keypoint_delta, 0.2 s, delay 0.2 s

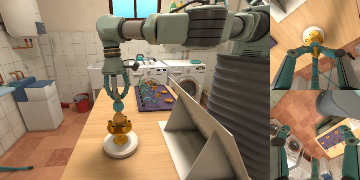R 587 -119 1035, 0 100 0, -88 0 -48, 142, tips 0 -82 147, 71 41 147, -71 41 147. L -71 215 462, 6 99 -9, 4 -10 -99, 21, tips 0 20 146, 15 -8 145, -16 -9 145. Base. Camera 452, -1 38 93, 100 2 0

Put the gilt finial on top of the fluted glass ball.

R500500500 L504501493527502510457499517t500510500i509494500m492495500 B500500500
